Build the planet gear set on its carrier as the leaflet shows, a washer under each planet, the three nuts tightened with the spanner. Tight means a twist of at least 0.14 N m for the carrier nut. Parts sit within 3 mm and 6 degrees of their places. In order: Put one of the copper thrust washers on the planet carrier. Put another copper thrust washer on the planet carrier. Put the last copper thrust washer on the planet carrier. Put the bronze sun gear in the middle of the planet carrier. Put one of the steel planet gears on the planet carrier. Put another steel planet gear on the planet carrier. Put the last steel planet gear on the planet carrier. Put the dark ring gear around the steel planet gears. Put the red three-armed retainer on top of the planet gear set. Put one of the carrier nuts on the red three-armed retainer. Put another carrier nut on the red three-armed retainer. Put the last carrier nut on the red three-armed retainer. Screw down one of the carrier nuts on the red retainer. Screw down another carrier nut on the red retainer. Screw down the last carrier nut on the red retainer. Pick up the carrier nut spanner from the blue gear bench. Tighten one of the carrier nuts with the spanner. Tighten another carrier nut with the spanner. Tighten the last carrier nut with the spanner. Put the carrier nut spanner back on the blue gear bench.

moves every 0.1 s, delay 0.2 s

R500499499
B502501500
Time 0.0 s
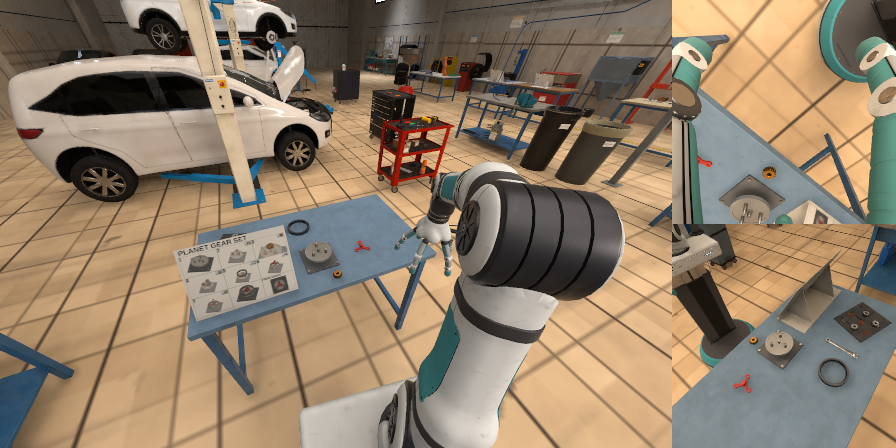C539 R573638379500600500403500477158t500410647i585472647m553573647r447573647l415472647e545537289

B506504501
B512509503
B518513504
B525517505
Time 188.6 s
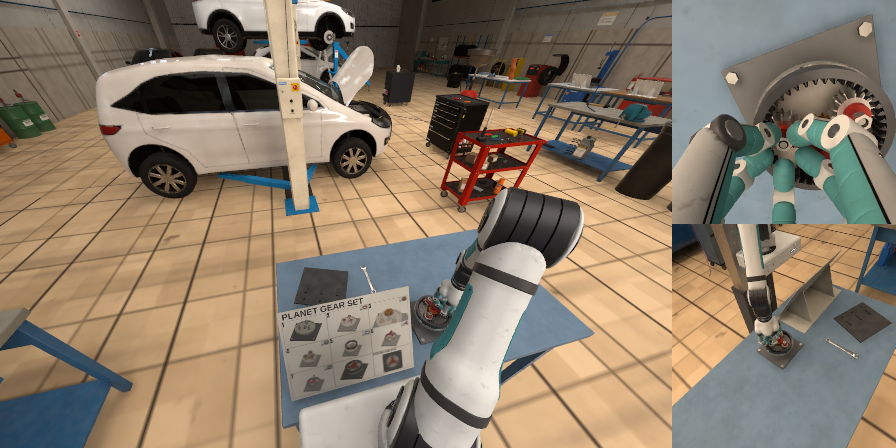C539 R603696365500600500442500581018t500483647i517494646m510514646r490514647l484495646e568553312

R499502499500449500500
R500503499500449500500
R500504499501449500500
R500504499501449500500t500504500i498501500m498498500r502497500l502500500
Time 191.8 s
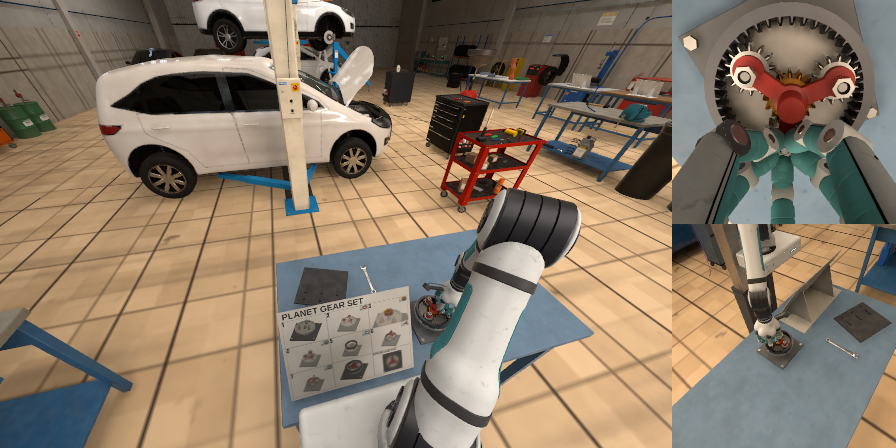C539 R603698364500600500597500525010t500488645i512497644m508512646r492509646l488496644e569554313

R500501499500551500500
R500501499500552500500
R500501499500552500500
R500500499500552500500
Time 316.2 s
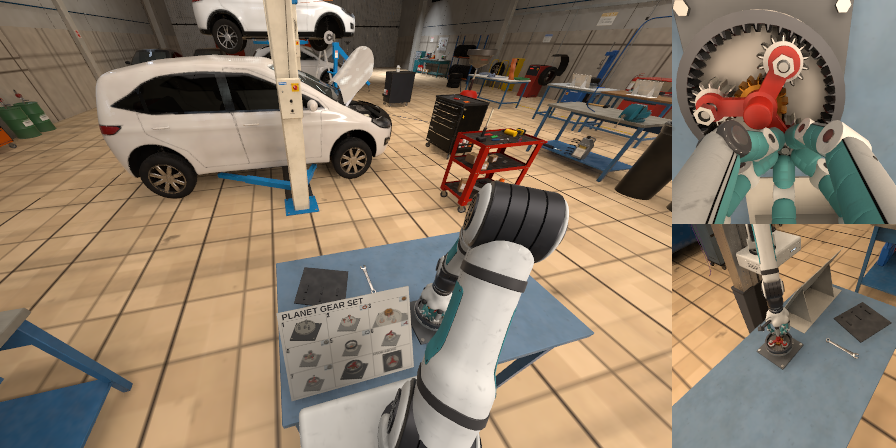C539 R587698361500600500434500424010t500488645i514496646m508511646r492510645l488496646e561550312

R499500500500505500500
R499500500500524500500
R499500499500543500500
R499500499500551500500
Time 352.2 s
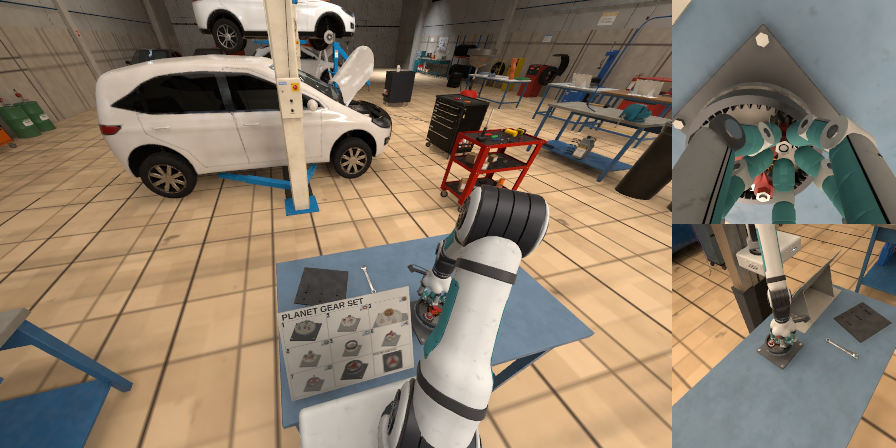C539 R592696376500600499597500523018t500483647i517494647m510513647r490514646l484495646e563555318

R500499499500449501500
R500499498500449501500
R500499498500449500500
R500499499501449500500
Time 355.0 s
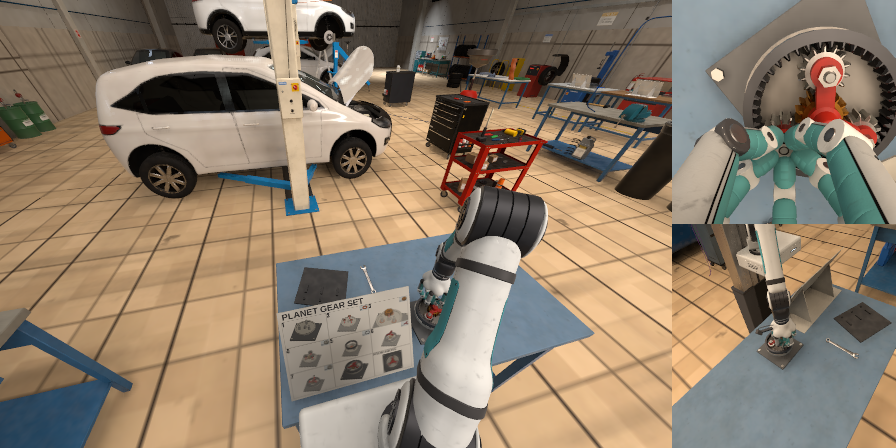C539 R592698376500600500402500480010t500486646i513494646m508511647r494510645l488497645e563556319

R498502498500553500500i499509498m494497497r500493497l503498499
R498502498500553500500m494496496
R498501498501553500500m497495497
R498501498501553501500i496506497r503497497
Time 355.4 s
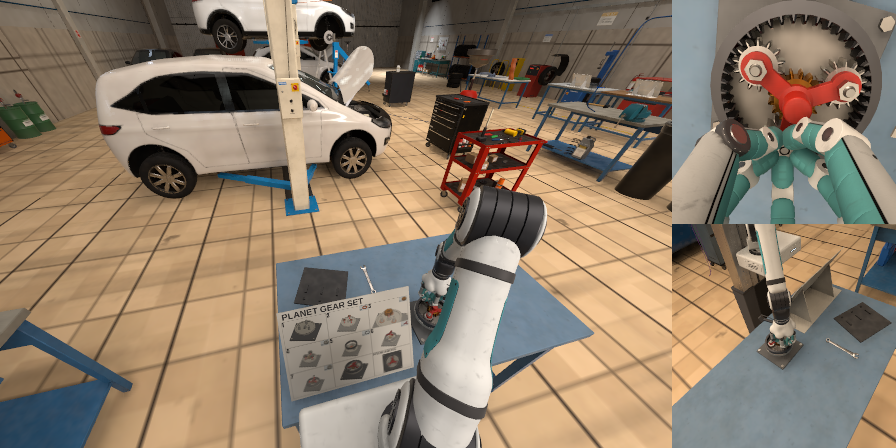C539 R592698377501600500416501555010t500487646i513495646m506512646r491508645l489495645e563556319

R497502496500553501500i493503497m496493496r503500499l502503498
R494502495499553501500
R494502498500553500500i493504497
R497501499500553501500i496504498m498495497
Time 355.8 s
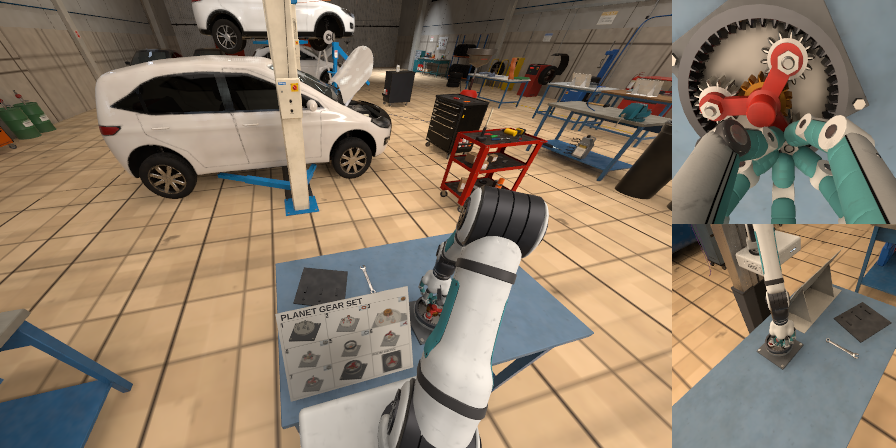C539 R592698377500600500478500598009t500487646i513493646m507513647r493508644l489496645e563556319

R498501499500553501500i497503498r504497498l504501498
R498501499500553500500m499496498
R498501499500553500500
R498501500500552500500
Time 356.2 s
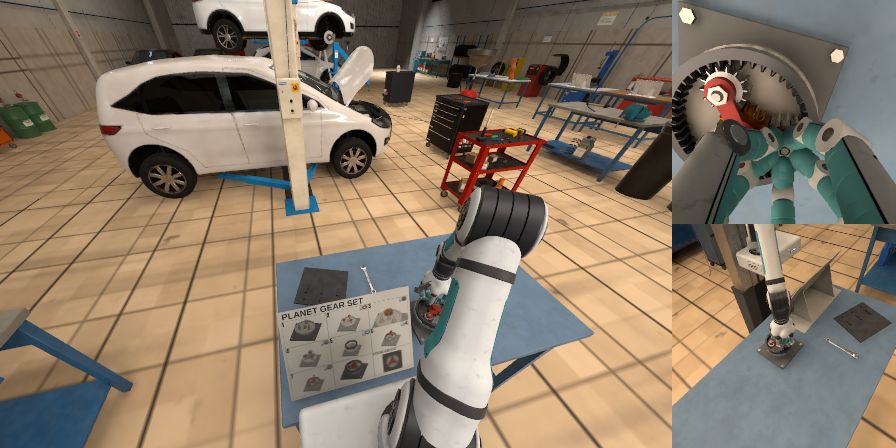C539 R592698376500600500553500585010t500487646i513494646m506512646r492509645l488496645e563556319

R498501500500552500500m497496498r504496497l503497499
R498502500501553500500m497497498r504495497l502495500
R499502500501553500500
R499501500501552500500
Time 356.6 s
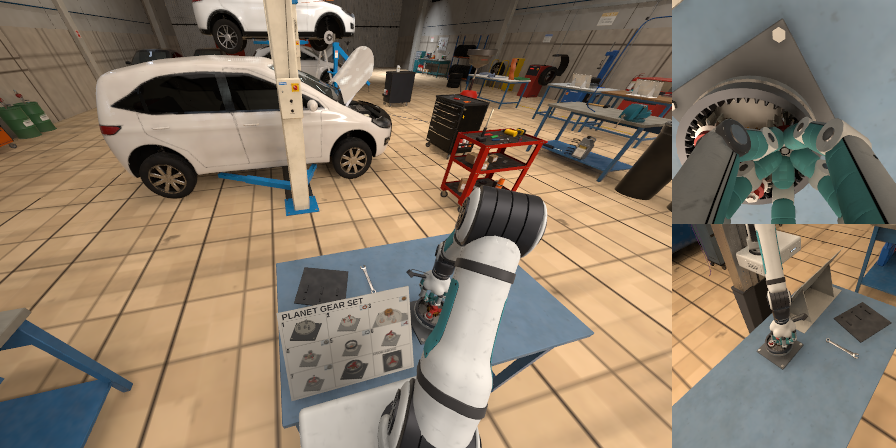C539 R592698376500600499597500523010t500487646i513495646m506512647r492509645l489498644e563556319

R499501500500552500500r505496497l503499499
R499501500500553500500i496501499
R499502500501553500500
R499502500501552500500i497502498m498497498r500494497l504500498
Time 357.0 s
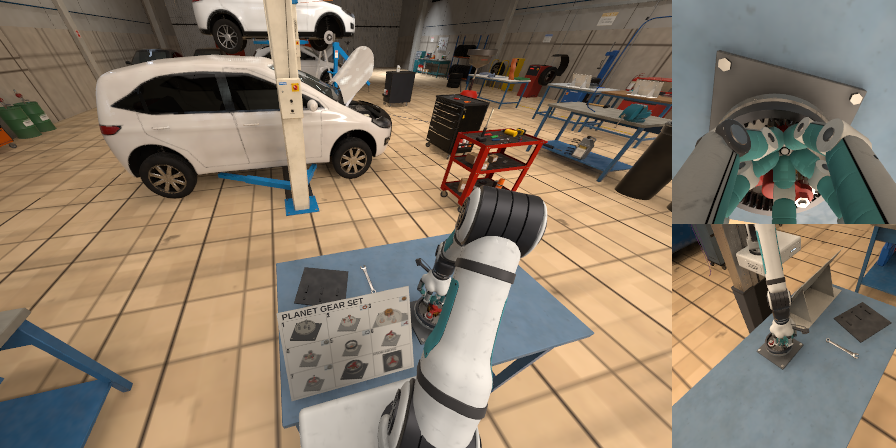C539 R592698376500600499580500440009t500487646i513494646m506512646r496511645l488496645e563556319

R500502500500552500500
R500502500500553500500
R499501499501553500500
R499501499501541500500
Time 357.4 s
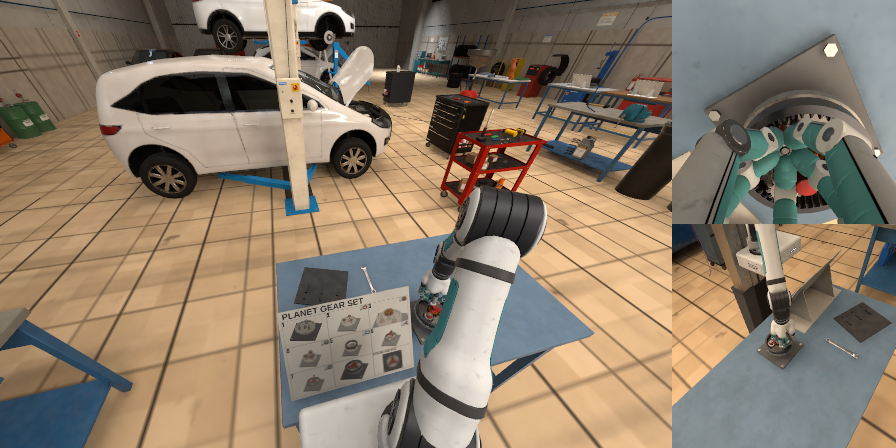C539 R592698376500600499524500403009t500487646i513494646m506512646r494510645l489496645e563556319

R500502499500520500500
hold
R499502499
hold
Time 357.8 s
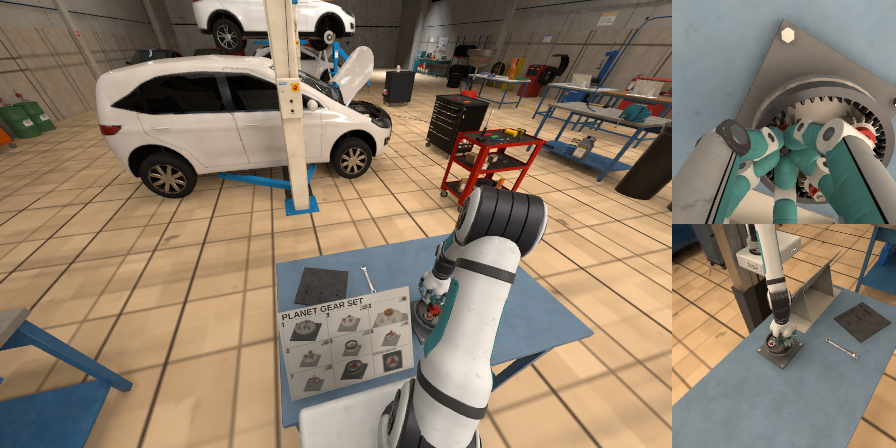C539 R592698376500600500479500402009t500487646i513495646m508510646r494510645l489496645e563556319

R499500499500490500500t500502499i499501499m498500499r500497499l502500499
R499497499500469500500t500499500i499500500m500500499r501500500l500500501
R499494499501454501500i501500500m501500500r500501500l499500500
R500495499501450501500t500499500r500501500
R500498498500449500500t500497500i502499500m501501500r498502500l497499500
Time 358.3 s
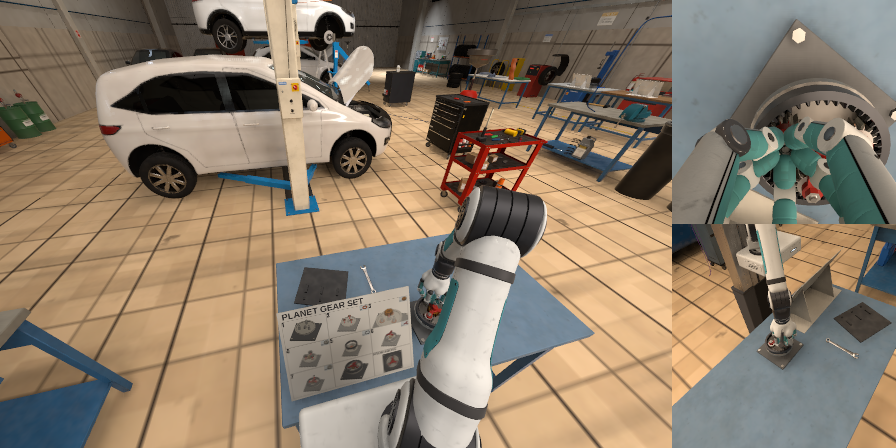C539 R591697376500600500510500400010t500487646i513495646m508511646r494510645l489496645e563555318

R500499499500449500500i502500500m501502500r497503501l497499501
R500499499500449500500m501503500l497499501
R501499499500449500500t500499500i502500500r498502501l497499501
R500499499500449500500i501500501
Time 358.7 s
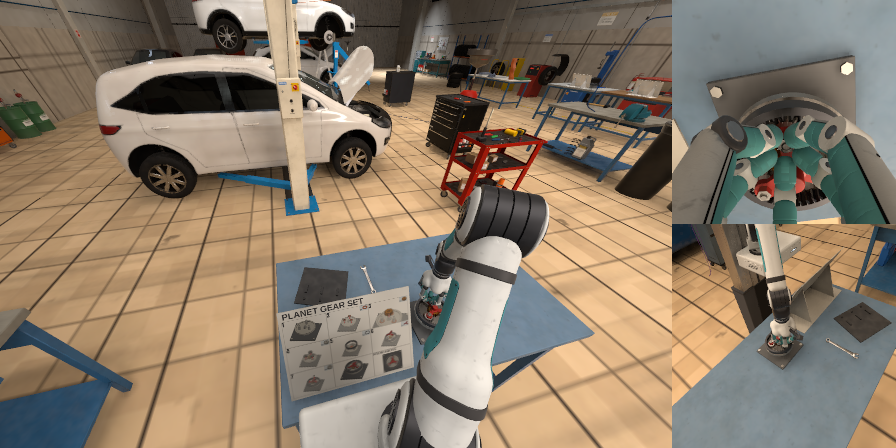C539 R591696376500600500570500429014t500484646i515494646m509512646r492512645l487496645e563555318

R500499499500449500500i501500501r499501501
R500499499500449500500
R500499499500449500500
R500499499500449500500
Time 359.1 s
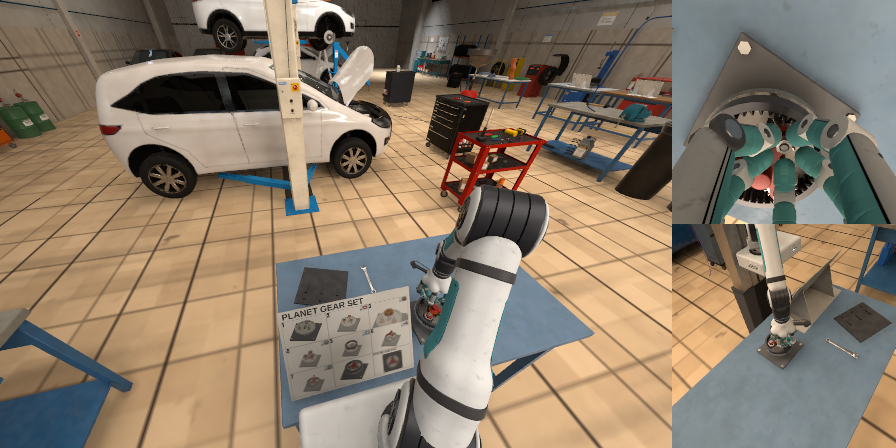C539 R592696376500600500600500508018t500483646i517494647m510514646r490514646l484495646e563555318

R500499498500449501500
R499499498500449501500
R499499499500449500500
R500499499500449500500
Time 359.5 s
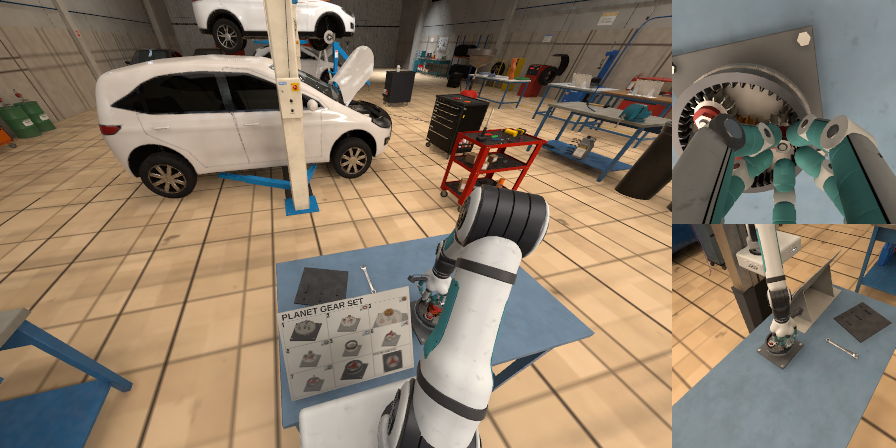C539 R592696376500600500572500569018t500483646i517494647m510514646r490514647l484495646e563555318

R500499499500449500500
R500499499500449500500
R500499499500449500500
R500499498500449500500
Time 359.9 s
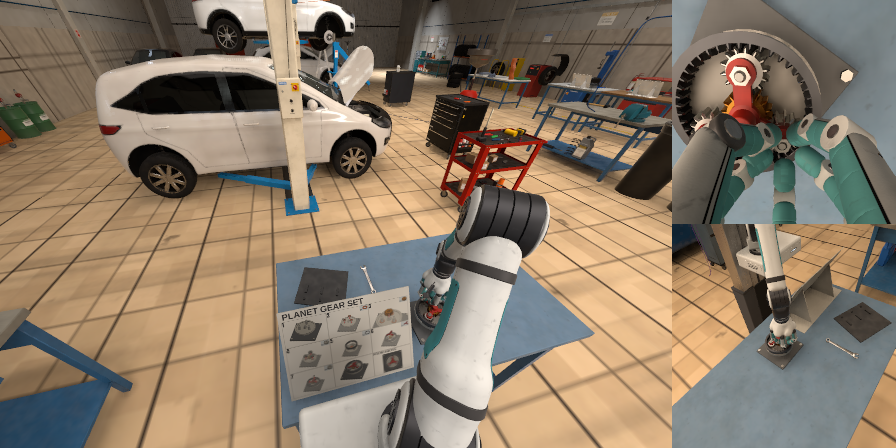C539 R592696376500600499503501600018t500483646i517494647m510514646r490514647l484495646e563555318

R500499498501449500500
R500499499501449500500
R500500499500449500500
R500501499500449500500
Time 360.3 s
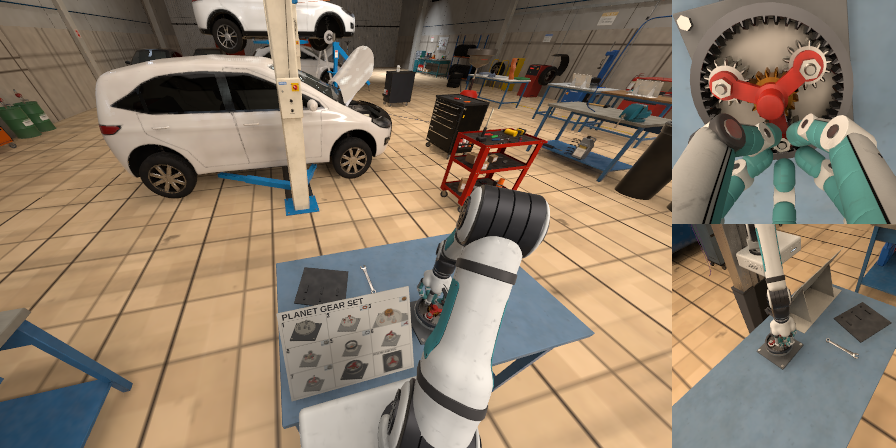C539 R591696376500600500432500574018t500483646i517494647m510514646r490514647l484495646e563555318

R500502499500449500500
R500504499500449500500
R499505499500449500500i500499501r500499500
R500503498500449500500t500504500i498500501m498497500r502496500l504501500
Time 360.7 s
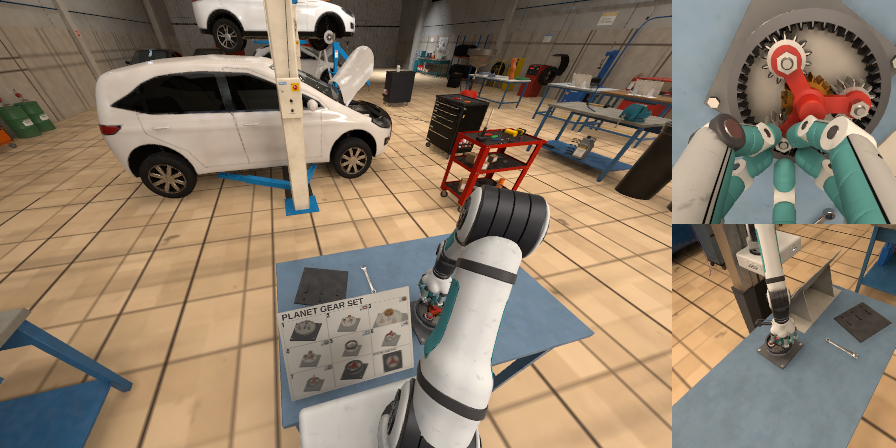C539 R591697376500600500400500505018t500483646i515496646m510514646r490514647l484495646e563555318

R500501498501449500500i501500500r503496500
R500501499501462500500t500504500m501500500l504501500
R501501500500483500500t500502499i496499499m500495498r502497498l502501499
Rt500503497i493500497m501492496r503496496l504502497
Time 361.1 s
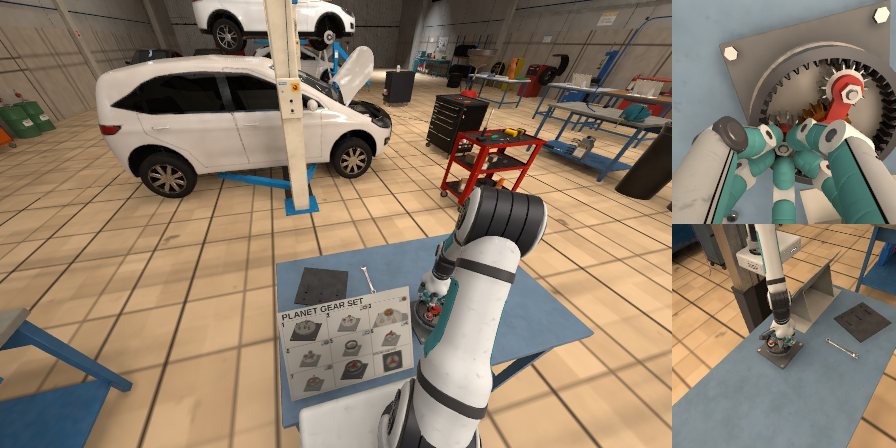C539 R591698376500600500425500433015t500485647i515497646m507515647r491512647l486495646e563556319

Ri493500498r502497497
Rt500505498i492500498m501489497r503496498l504502498
R500500500501514500500
R500500500501535500500r503497498
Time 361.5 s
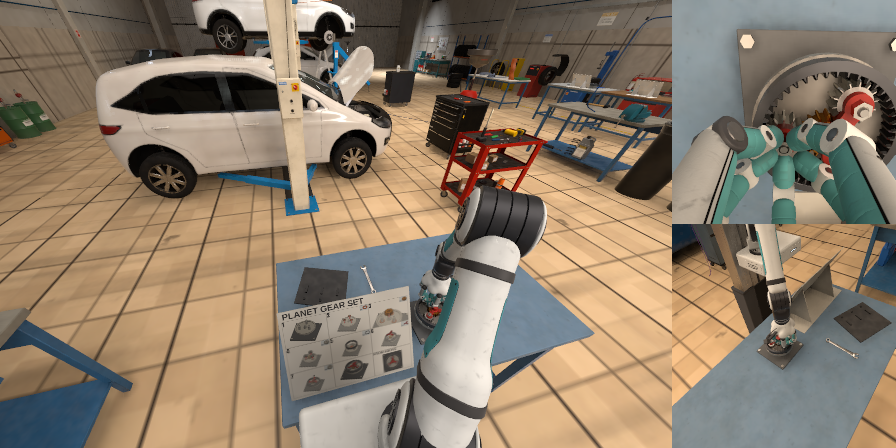C539 R591698376500600500436500423013t500485646i514497646m506517646r493510645l488496645e563556319

R500501500500548500500i493501497m501489496
R500501500500552500500
R500501499500552500500i494504496m497495497
R499501499500552500500m496499498r501495498l503500498
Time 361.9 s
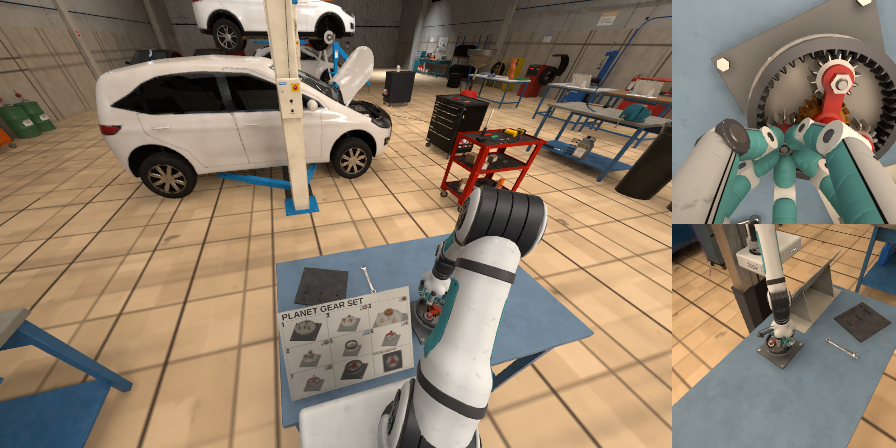C539 R592698377500600500406500465010t500487646i513496646m509510646r494510645l488497645e563556319

R499502498500553500500
R498502498501553500500i497507498l503499499
R498502499501553500500
R499502499500553500500
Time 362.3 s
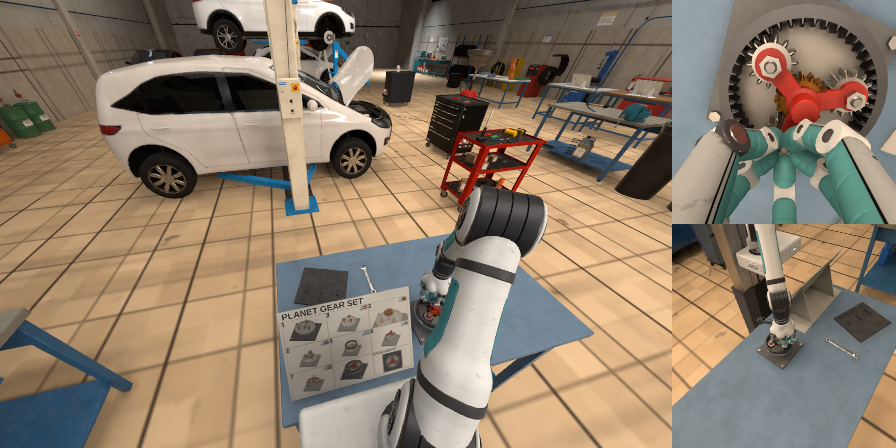C539 R592698377500600500409501541009t500487646i512496645m507510645r493510646l488496645e563556319

R499502499500552501500i496503498m499497499r502496498l504501498
R499502499500552501500
R499502499500553500500
R499502499500553500500
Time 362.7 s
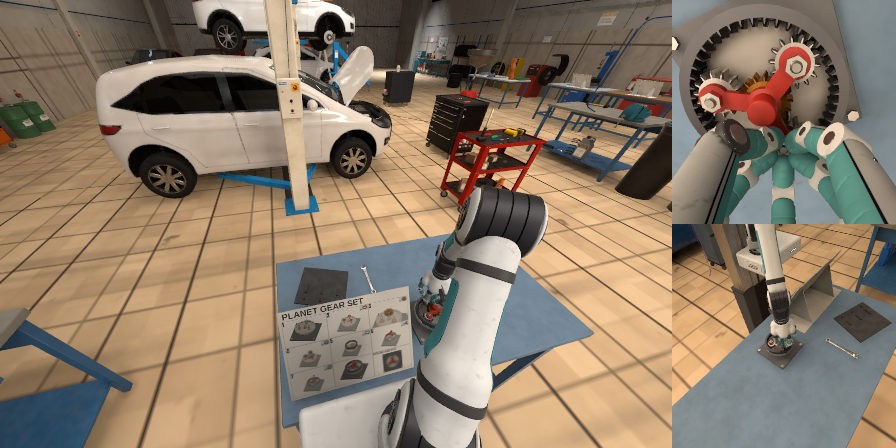C539 R592698377500600500464500593009t500487646i512498645m506511645r493509646l488496646e563556319

R499501499500552500500
R499501499500552500500
R499502499500553500500
R499502499500553500500i496501498
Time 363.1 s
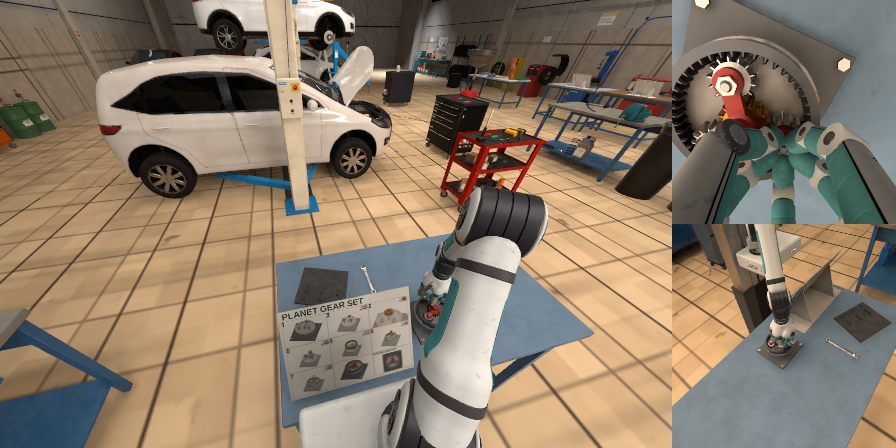C539 R592698377500600500539500592009t500487646i512498645m507511645r492509646l488496646e563556319

R499501499501552500500
R499502499501552500500
R499502499500553501500
R499501499500553501500
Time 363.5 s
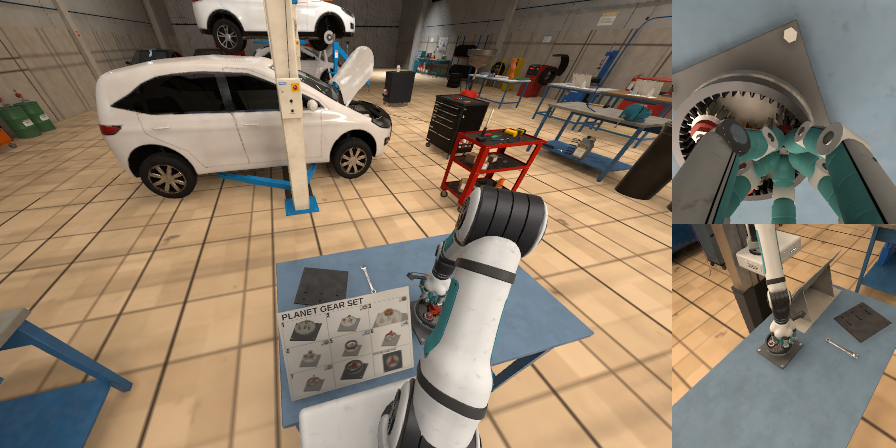C539 R592698377500600500593500538009t500487646i512498645m507510645r493510646l488497645e563556319

R499502499500552500500
R499502499500552500500
R499501499500553500500t499503498i496502498l503500499
R499502499500553500500
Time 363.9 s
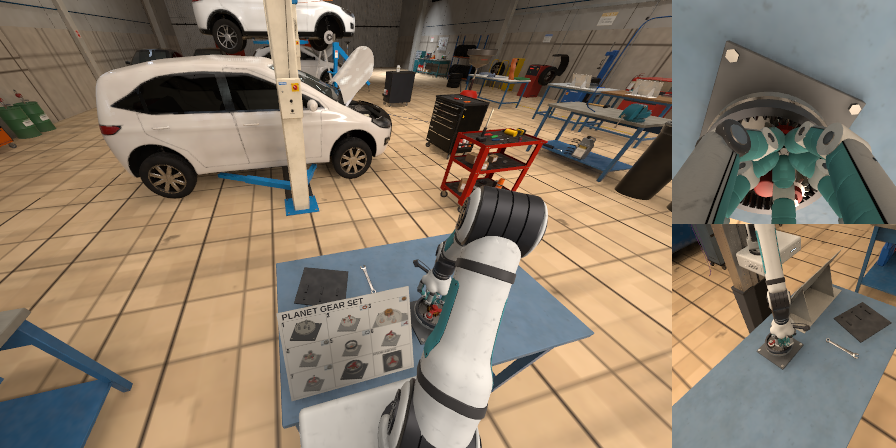C539 R592698376500600500588500453009t500487646i512498645m507510645r493510646l488497645e563556319

R499502499500552500500
R499502499501552500500
R499502499500553500500
R499502499500552500500
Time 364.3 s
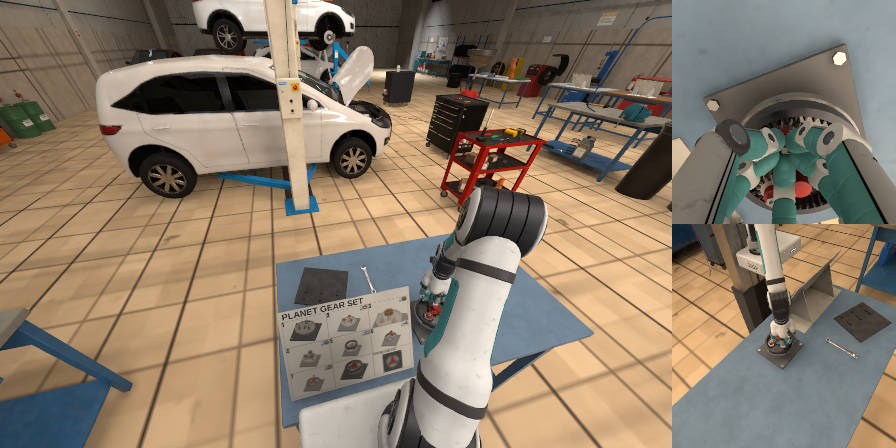C539 R592698376499600500539500408008t500488645i512498646m507510645r493510646l488497645e563556319

R499502499500537500500
R499502499500517500500t499502499m498497498
hold
hold
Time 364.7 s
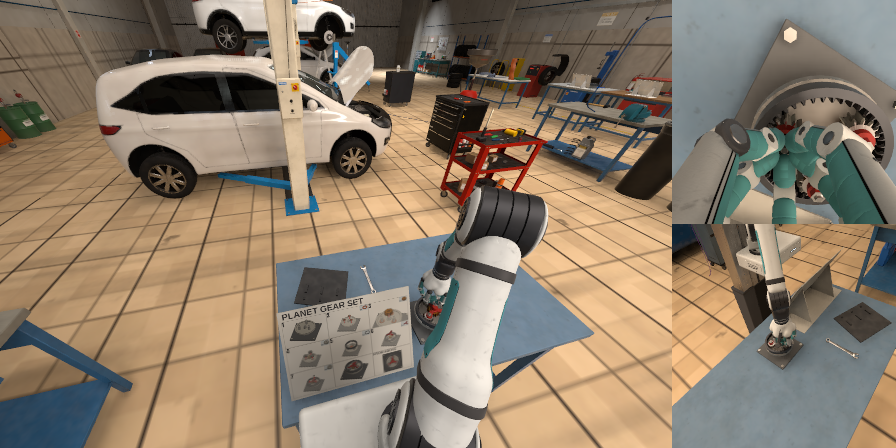C539 R592698376500600500480500402008t500488645i512498646m507510645r493510646l488497645e563556319

R499499499500479500500t499502499i496503498
R499495499500457500500t500501499i498501499m499499499r501498499l501500499
R499495499500450500500t500499500i500499500m501500500r500501500l500501500
R499497499500449500500t500496501i504498501m503502501r498504501l497499501
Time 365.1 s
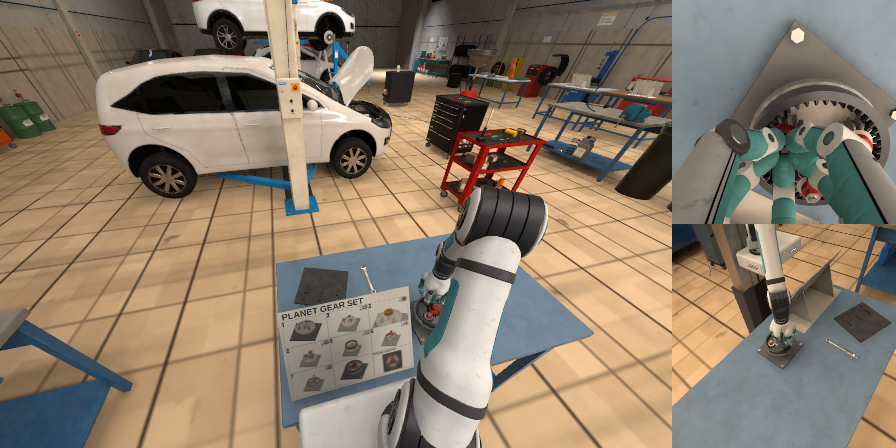C539 R592697376500600500500500400008t500488645i512498646m507510645r493509646l489496645e563556319

R500498499501449500500t500496501i504498501m503503501r497504501l496499501
R500499499501449500500t500497501l496499501
R500499499500449500500i502499500m501502501
R500499499500449500500t500499500i501499500r499501500
